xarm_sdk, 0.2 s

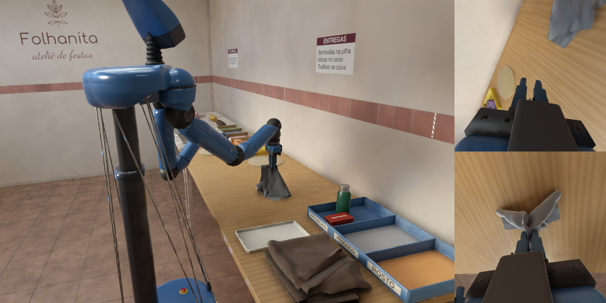R 606 87 164, 2 11 -99, -3 -99 -11, 10. L 474 339 198, 76 -2 -65, -62 -32 -72, 18. Base. Camera -116 -1397 720, 29 92 -28, 95 -31 -4
right.set_servo_cartesian([605.9, 87.5, 164.4, -173.9, -1.0, -1.7])
right.set_gripper_position(93)
left.set_servo_cartesian([473.7, 339.0, 198.2, -132.0, -14.8, -78.3])
left.set_gripper_position(162)
base.move(0.0, 0.0, 0.0)

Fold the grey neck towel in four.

right.set_servo_cartesian([605.0, 87.0, 178.9, -172.0, -1.7, -0.7])
right.set_gripper_position(51)
left.set_servo_cartesian([473.6, 339.1, 198.3, -132.0, -14.8, -78.3])
base.move(0.0, -0.1, 0.0)
